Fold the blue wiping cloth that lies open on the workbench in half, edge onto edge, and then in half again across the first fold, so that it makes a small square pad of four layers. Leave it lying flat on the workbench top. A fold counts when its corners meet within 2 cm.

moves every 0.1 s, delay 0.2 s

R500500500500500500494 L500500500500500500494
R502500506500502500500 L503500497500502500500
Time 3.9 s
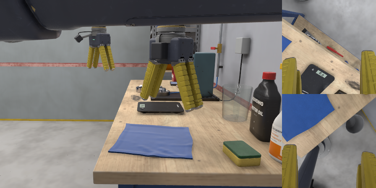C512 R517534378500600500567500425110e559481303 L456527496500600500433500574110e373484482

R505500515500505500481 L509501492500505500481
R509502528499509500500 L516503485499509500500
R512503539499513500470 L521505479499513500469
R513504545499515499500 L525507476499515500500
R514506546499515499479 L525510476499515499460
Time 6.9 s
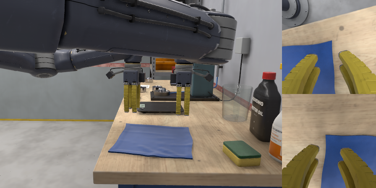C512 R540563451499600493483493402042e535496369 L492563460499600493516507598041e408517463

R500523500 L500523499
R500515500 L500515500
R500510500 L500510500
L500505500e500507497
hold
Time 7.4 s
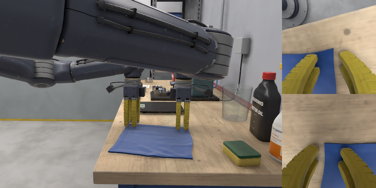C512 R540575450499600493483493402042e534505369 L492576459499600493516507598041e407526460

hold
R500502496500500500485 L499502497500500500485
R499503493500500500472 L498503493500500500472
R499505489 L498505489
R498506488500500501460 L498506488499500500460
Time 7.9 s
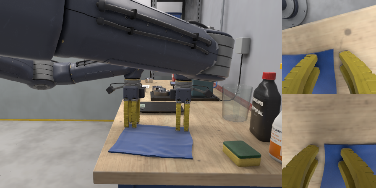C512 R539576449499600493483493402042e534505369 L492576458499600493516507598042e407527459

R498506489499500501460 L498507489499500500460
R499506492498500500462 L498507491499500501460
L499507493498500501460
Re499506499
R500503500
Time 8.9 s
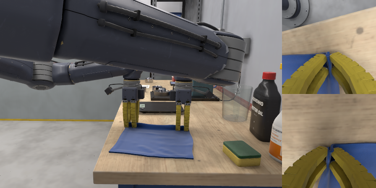C512 R539575445499600493483493402003e538506363 L491575453499600493516507598003e406528460

R496471468501500501500 L496470467501500500500
R495478463501500501500 L495477463e506484503
R496487463501500500500 L495486463501500501500e507490499
R496493469501500500500 L496493468501500501500
R497497481 L498497481
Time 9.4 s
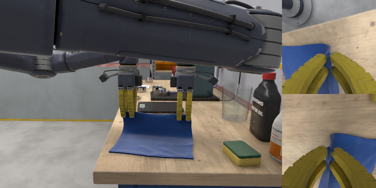C512 R537560430500600496483496401003e547498349 L489560438500600496516504599003e407518464

hold
hold
hold
hold
hold
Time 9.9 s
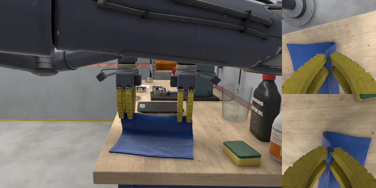C512 R536559423500600496484496401003e551498341 L488559432499600496516504599003e409515463

R499502487 L499502487501500500500
R498504474501500500500 L498503474
R498508465502500500500 L497507464502500500500
R497513463502500500500e508514461 L497513463502500500500e511510489
R497521465 L497522465
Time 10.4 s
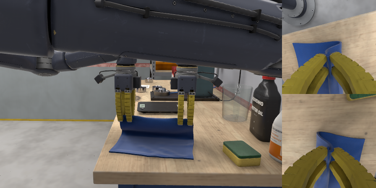C512 R535560416500600498483498401003e553498335 L488560425500600498516502599003e411515462

R497527470501500501500 L498527470501500500500
R498526482 L499525482
R499519492500500500526 L499519492500500499525
R500510498 L499510498
hold
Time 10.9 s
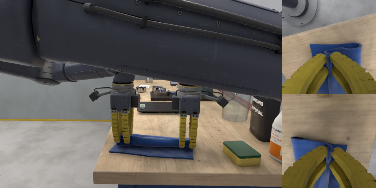C512 R534572401500600500484500401003e556506318 L487572410500600500516500599003e415523456

hold
hold
hold
L500500500
hold
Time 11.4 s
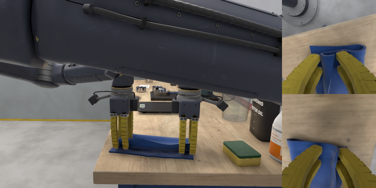C512 R534573401500600500483500401030e555508318 L487573410500600500516500599029e414526455

hold
hold
hold
hold
hold
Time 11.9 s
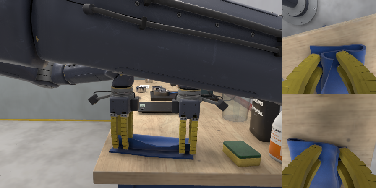C512 R534573401500600500483500401030e555508318 L487573410500600500516500599029e414526455

R499498493 L499498493
R497494485 L498494485e507497497
R497489480 L497488479e510492496
R497483479 L497484479500501500504
R501476481 L497484486500507500500
R508470484500500500506 L498485493501515499509
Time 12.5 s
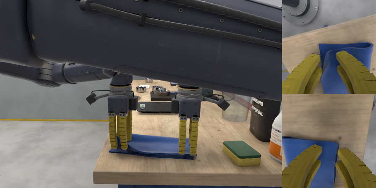C512 R533571396500600500483500401030e556506313 L486571404501600500517500599029e417524455

R518465485 L499485498502522498500e501498500
R528463483499500501509 L499484500502527497509e499501501
R535465482 L498485504502529497500e495503502
R538469483500500500513 L497487508502529497504e493505503
R541473482 L497489511502529497500e490509504
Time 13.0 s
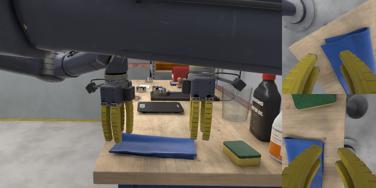C512 R540554386500600500484500401031e558496302 L485562400504600502546496589044e418520455

R543476481 L497491513503529497504e489511503
R545481480 L497494515503529497500e488515502
R544486479 L497496515503529497500e486518501
R536493480 L496497516503529497500
R525498484 L496499516502529497500e484511505
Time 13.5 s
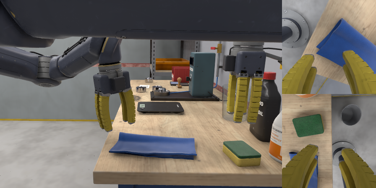C512 R563540376500600501484501401045e558487290 L483556406511599502585489552055e413525456

R513501491 L496501516502529497500
L496503516503528497500
L496504511502523497500e487514500
L497504508502517498500e489505503
L498502504501509499500
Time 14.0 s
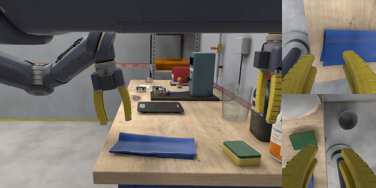C512 R574538370500600501484500401045e558485285 L481556415517598498598483500055e404534458

hold
hold
hold
L504508493500500501500
L508518487501500502500
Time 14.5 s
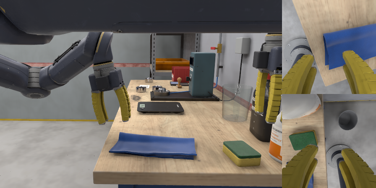C512 R574539370500600500484500401045e558485285 L480557417519598497597481484055e401536458

L509529485501500503500
L507535487501500503500e505526479
L504532492500500503500e501525481
L502523497500500502500e498518487
L500512504500501500500
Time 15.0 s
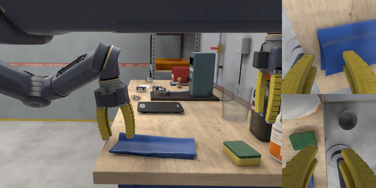C512 R574539370500600500484500401045e558485285 L484570411514599497598486484055e405543452

L499505508500500498500
L499503507500500496500
L500503504500500495500
hold
L500503501500500498500
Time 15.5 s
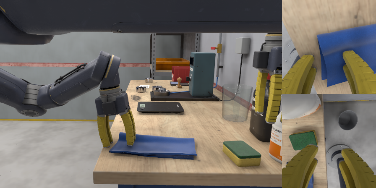C512 R574538370500600500484500401045e558485285 L484575413517599497597483483055e402550448

hold
hold
L505504500500500500482
L510505499500500500463
L515508498
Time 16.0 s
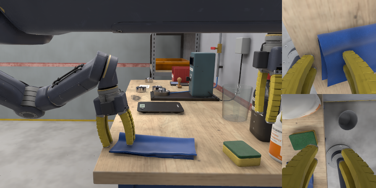C512 R574538370500600500484500401045e558485285 L484575413518598497597481483056e400552447

L517510498500500498460
L515511498500501498460e504516482
R501501501 L510510498499501497490e500516484
L507509497499500497490
L504507498499500497490
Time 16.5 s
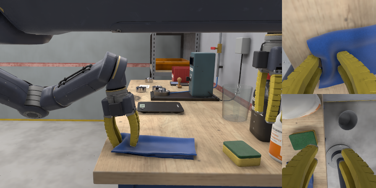C512 R574538370500600500483500401045e558485285 L489576413516599498597484483024e406550445

L502506498499500498490
R500500499 L499507499499500499490
L497508499499500499490
L497506499500500500490
L498497499500500500490
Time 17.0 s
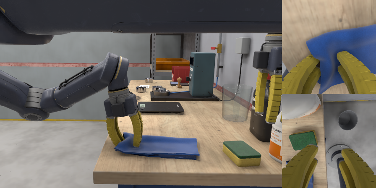C512 R574539370500600500484500401045e558485285 L491576412519598497597481484032e406552443

L500486498
L507473498500500501490e515476510
L516465497500500502471e525466508
R501500500 L517473497500500502500
R500500501
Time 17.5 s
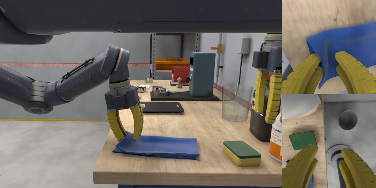C512 R574539370500600500484500401045e558485285 L493568412518598497597482483027e409547445

L502498500500500501500
L500500500
hold
R500500500 L500500500
L500500500500500500513
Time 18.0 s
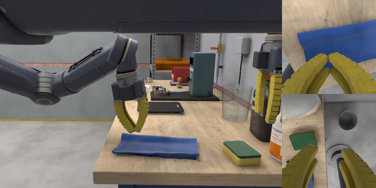C512 R574539370500600500484500401045e558485285 L496563411516599497597484483000e415539446

L497498501
L492497502500500500538
L486496503500500499500
L481496503500500499540
L479496503499500499538
L479497504499500499500e482503511
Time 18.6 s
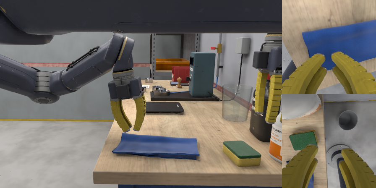C512 R574539370500600500484500401045e558485285 L494562412516599497597484484011e413538449

L481499504
L485501503500501499500
L492501502
hold
L500500500
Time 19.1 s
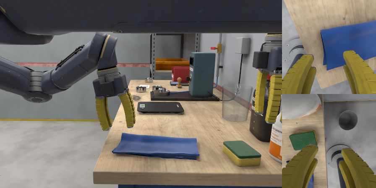C512 R574539370500600500484500401045e558485285 L483561414519598497597481483057e404539455

hold
L499500499
L498501490500500502500
L496501479500500504500
L495504467501500506500e520486495
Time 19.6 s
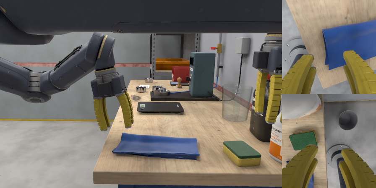C512 R574539370500600500484500401045e558485285 L482561413519598497597481483057e403539455

L493509458501500508500e526487490
L493519458501500509500e524495485
L493527465501500509500e519504482
L495527478501500507500e511511484
L498522491501500504500
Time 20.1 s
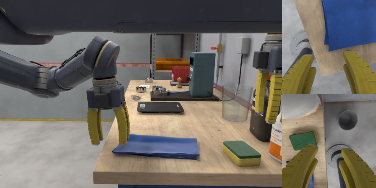C512 R574539370500600500484500401045e558485285 L479567394506600499598494483057e414534451

L500514503500500502500
L500506511
L500501515
L500499514
L500496508
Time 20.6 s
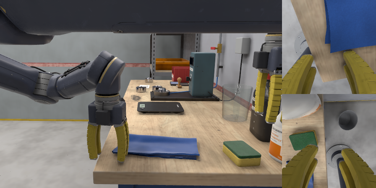C512 R574539370500600500484500401045e558485285 L478575393500600500598500483057e415538447

L500491502
L502485504500500498500
L504480512499500495500e494495508
L508482525498500491500e484506508
L511486536498500489500e477515507
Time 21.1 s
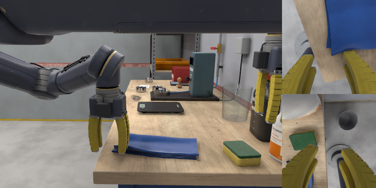C512 R574539370500600500484500401045e558485285 L478570397502600500598498483057e414535450

L511492536498500490500e478519503
L508497528499500493500e483518499
L504500516500499496500e490512498
L501500506
hold
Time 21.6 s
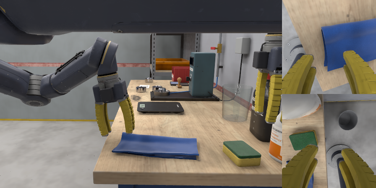C512 R574539370500600500484500401045e558485285 L483565413518598496597482483057e404542453

hold
L501503491501500502480
L502506483501500505500
L503511480501501507500
L502515483501500507500
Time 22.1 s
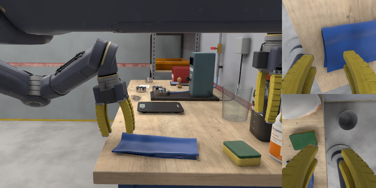C512 R574539370500600500484500401045e558485285 L483566413517598497597482484057e404542453

L501517488501500506500
L500515493501500505500e506504492
L500511497
L500508499
L500505500
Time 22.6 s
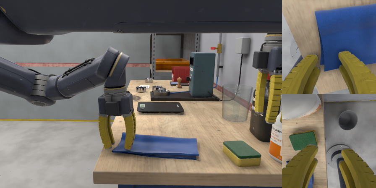C512 R574539370500600500484500401045e558485285 L484574405505600499598495483039e411540449

hold
hold
hold
L503500500500500502490
L506500500500500503490
L509501499500500502490
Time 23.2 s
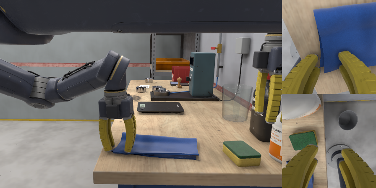C512 R574539370500600500484500401045e558485285 L484575405505600499598495483039e411542448

L509502498
L508502498500500500490
L505502499501500500490
L502502500501500500490
L500502500500500500490
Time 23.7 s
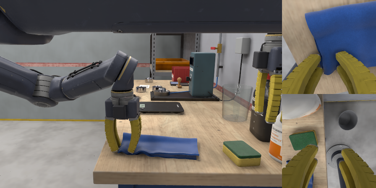C512 R574539370500600500484500401045e558485285 L488575404502600499599497483025e415541446

L500502500500500500491
L500501500500500500492
L500495500500500500494
L500489502
L502484505e503488506
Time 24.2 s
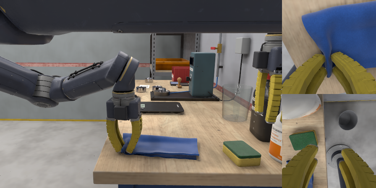C512 R574539370500600500484500401045e558485285 L489576404503600500599497483008e415541445

L503482508e504487506
L504486511
L505492512
L503497508
hold
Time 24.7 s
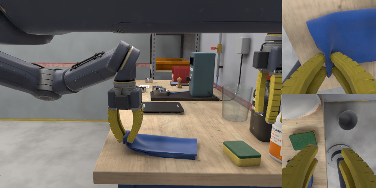C512 R574539370500600500484500401045e558485285 L490569407503600500599497483006e417535448

hold
hold
L496503500500504500500
L492507501500508500500
L492513501500508500500e491510501
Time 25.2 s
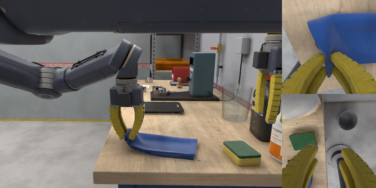C512 R574539370500600500484500401045e558485285 L491568409503600500598497482006e417534449

L493517500500507500500e491509501
L496515500e493508500
L498510501500502500514
L495504501
L491499503500500500534
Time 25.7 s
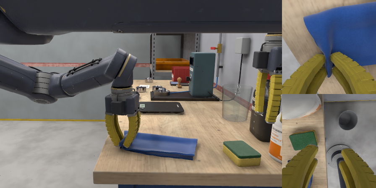C512 R574539370500600500484500401045e558485285 L487574410503600499596497471006e413538449

L489497504
L489497503500500500534
L493498502
L496496501
L497488495
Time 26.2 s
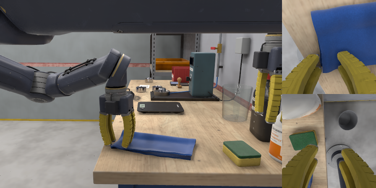C512 R574539370500600500484500401045e558485285 L482574411503600499596497471041e409538452

L495480490
L495480484e509482504
L496486482
L498494487
L499498496
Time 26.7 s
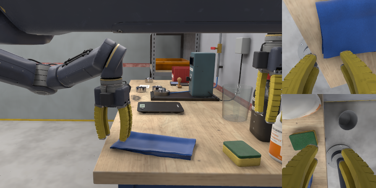C512 R574539370500600500484500401045e558485285 L480567406503600500596497471045e411532455

hold
hold
L504500511499500498510
L508500522498500495500
L511507531497500492500e479530497
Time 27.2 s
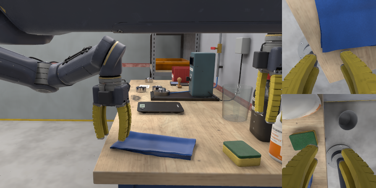C512 R574539370500600500484500401045e558485285 L480565404503600499596497471045e412530455

L512514533497500491500e476541490
L508521524498500492500
L504521511499500494500
L501517503500500496500
L501511501
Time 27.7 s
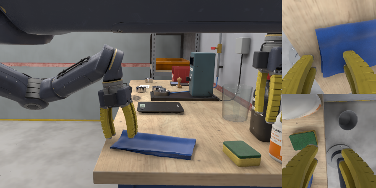C512 R574539370500600500484500401045e558485285 L485572418516599494594483471057e402545452

hold
hold
hold
hold
L505505498501500503480
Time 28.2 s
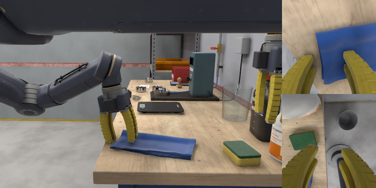C512 R574539370500600500484500401045e558485285 L485575419518598494594482471057e400550449

L510506497501500505461
L515507495
L516508494500500499460e510511484
L513508495499500496490e503516484
L509507496498500495490e498516487
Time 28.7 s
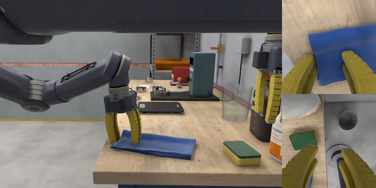C512 R574538370500600500484500401045e558485285 L489575418512599496595488472045e405546449

L504506498498501496490
L502505498499501497490
L500505499499500498490
L498506500499500498490
R500500500 L499506499499500498490
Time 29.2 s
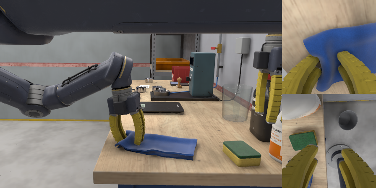C512 R574539370500600500483500401045e558485285 L492576417517599495594483471033e407550445

L501504499500500499490
R501500500 L502495499500500500492
R500500501 L502485499500500500490
L508473497500500500491
L514466495500500501495e523469507
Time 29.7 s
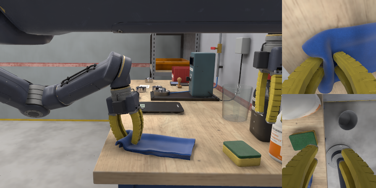C512 R574539370500600500483500401045e558485285 L492575417517598495594482472018e406550445

L521468494500500503495e531466501
L526475493501500505495e534466494
L528483492501501505500e534471488
L526490493502500504500e529479486
L515496496501500502500e517489490
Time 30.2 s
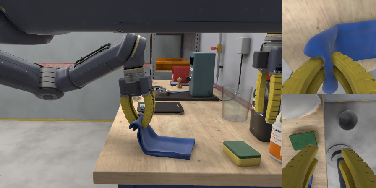C512 R574539370500600500484500401045e558485285 L502560414512599496595487471006e419534447

Le505497496
L500500500500500500500
hold
hold
hold
